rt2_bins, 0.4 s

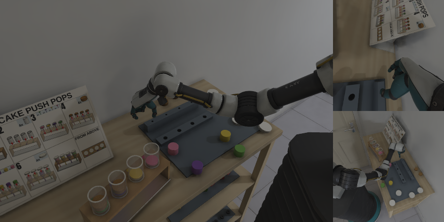R 582 -395 114, -10 -15 -98, 99 7 -11, 37, tips 15 11 124, 15 82 125, 6 44 74, -10 40 66, -21 39 60. Base. Camera 484 382 803, 1 -76 -65, -100 -2 1

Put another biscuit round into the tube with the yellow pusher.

0 112 60 110 121 122 103 158 128 128 128 128 128 128 128 128 128 128 128 128 128 128 128 128 128 128
